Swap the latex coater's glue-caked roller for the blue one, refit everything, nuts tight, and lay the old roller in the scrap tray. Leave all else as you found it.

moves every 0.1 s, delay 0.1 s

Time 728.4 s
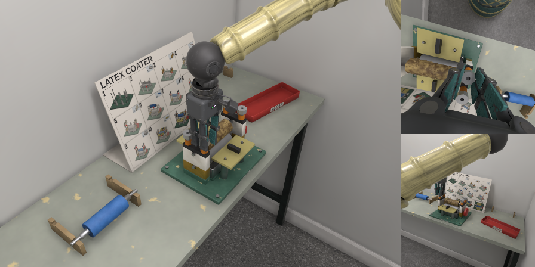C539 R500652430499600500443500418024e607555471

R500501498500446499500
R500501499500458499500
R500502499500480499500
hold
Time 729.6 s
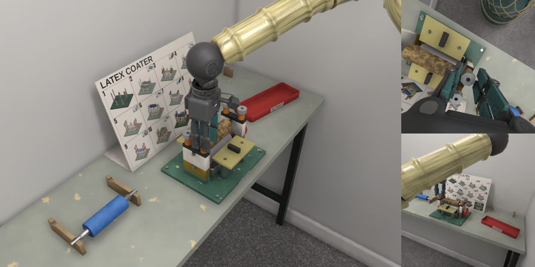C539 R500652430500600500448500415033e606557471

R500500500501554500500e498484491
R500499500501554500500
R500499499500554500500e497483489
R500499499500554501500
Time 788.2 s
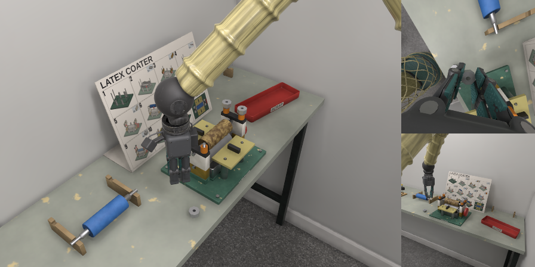C539 R483665410500600500488500599024e572527430

R500533498501555500500e468498460
R500534499501548501500
R500538500500528501500
R500539500
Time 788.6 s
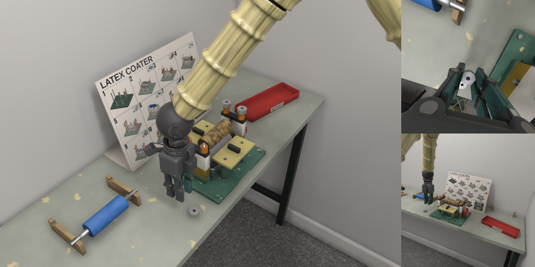C539 R483678409500600500554500584024e558527413

R500529500
R500516499
R501505498
R501503499
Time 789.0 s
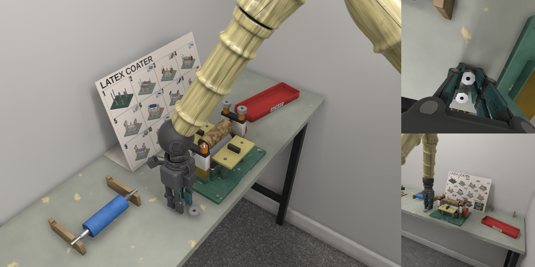C539 R483690409500600500561500580024e551533412

R500503500
hold
R500503500500500500514
hold
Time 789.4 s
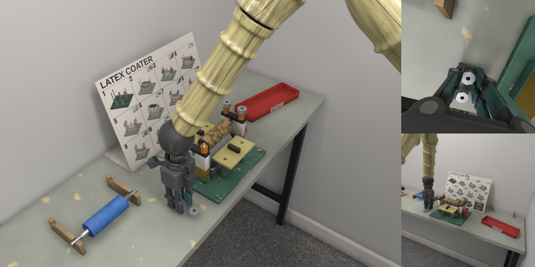C539 R483690409500600500561500580025e551533412

hold
R501499500
R501493500
R500478500
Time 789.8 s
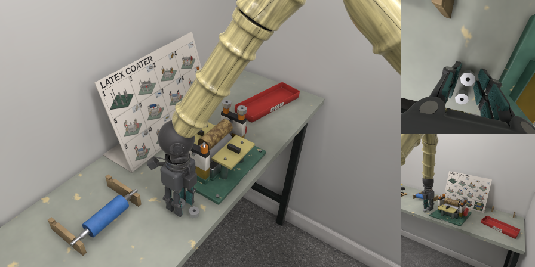C539 R483691409500600500561500580038e550534412

R500462500500505500500e521477497
R501452500500518500500e524470488
R502448503500531500500e523467478
R503448507500539500500e523467473
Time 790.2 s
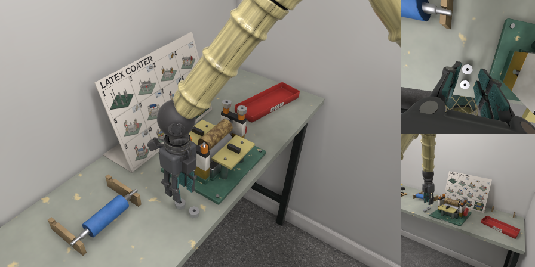C539 R483677409500600500570501572038e558525409

R505449511500542499500e523469472
R509451517500543499500e523473473
R511454523500543500500e522476474
R514459528500543500500e519479476
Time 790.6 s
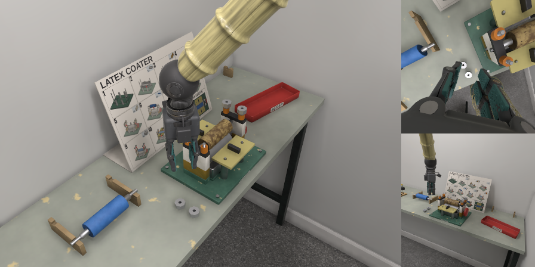C539 R486655414500600500598500519038e568511398

R516464533500543500500e515483478
R519469537500543499500e511488481
R520475540500542499500e507492484
R522481543501542500500e502496486
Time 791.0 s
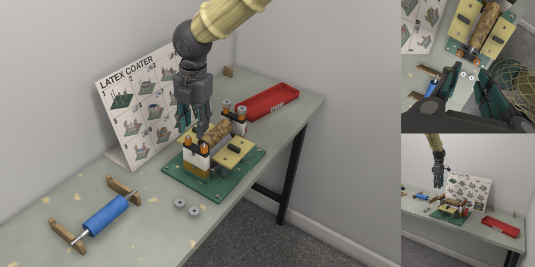C539 R494638430500600499586500448038e576504388

R523484545501543500500e498498489
R523488546500543499500e494502492
R523492546500542499500e489505495
R523496547501542500500e486508498
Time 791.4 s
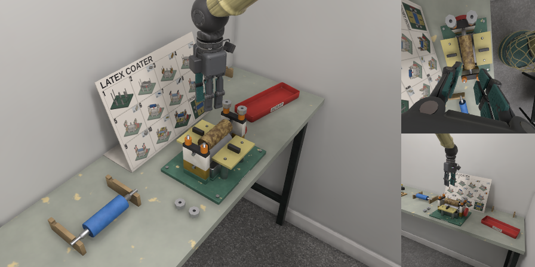C539 R504632450500600499537499407038e576503384

R524498547501542500500e484509500
R524501546501542499500e481513504
R521507541501542499500
R514519529501540500500
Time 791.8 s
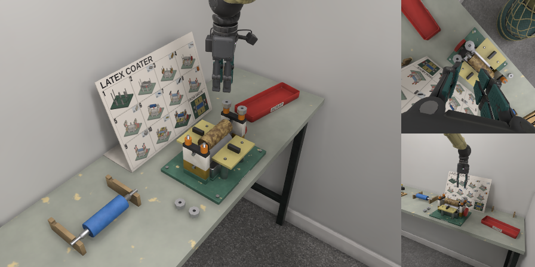C539 R514631470500600499474499403038e570506385

R508530516501533500500
R504540506501518499500
R501542502
R500533500
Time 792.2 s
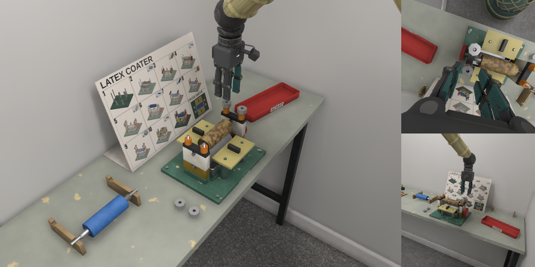C539 R517645476500600500439500421038e559515388

R500521499
R501509498
hold
R499499499
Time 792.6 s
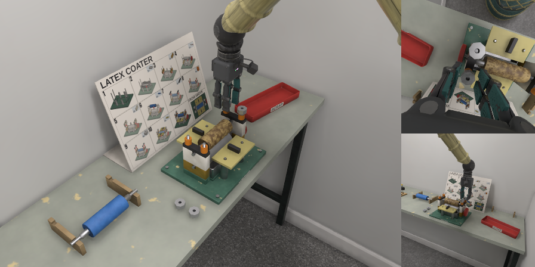C539 R517653476500600500439500420038e556519392

hold
hold
hold
R501499500
R502499501
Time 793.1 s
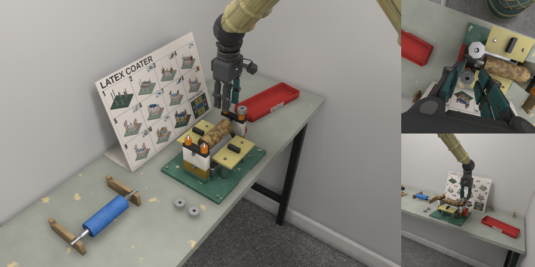C539 R517653476500600500439500420038e555519391

hold
hold
hold
R500500499500500500461
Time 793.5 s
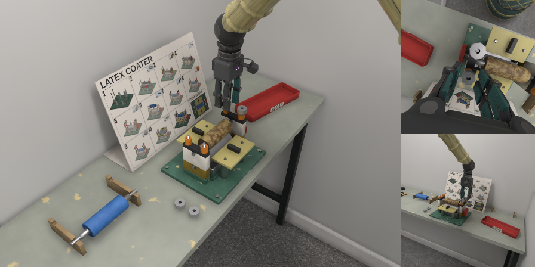C539 R517653477500600500440500420038e556519392

hold
hold
hold
hold
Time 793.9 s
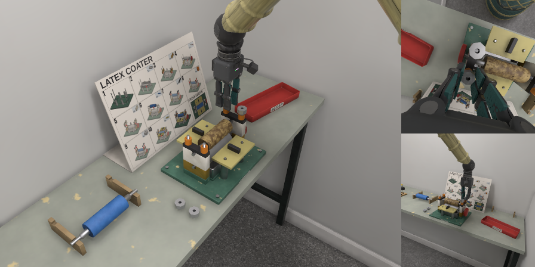C539 R517653476500600500440500420025e556519392

hold
R500500500500477500500e517492516
R500500500500453500500
R501500500499443500500
R500500499499443500500
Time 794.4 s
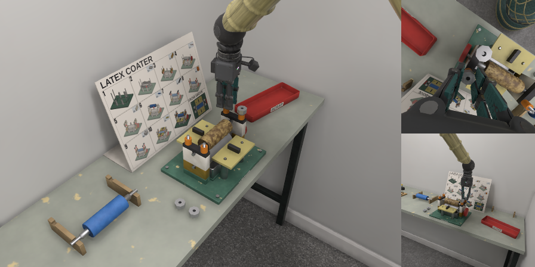C539 R517653476501600501469501405024e562516397

R501500500499443500500
R501500500499443500500e538494539
R501500500499443500500
R501500500498443500500
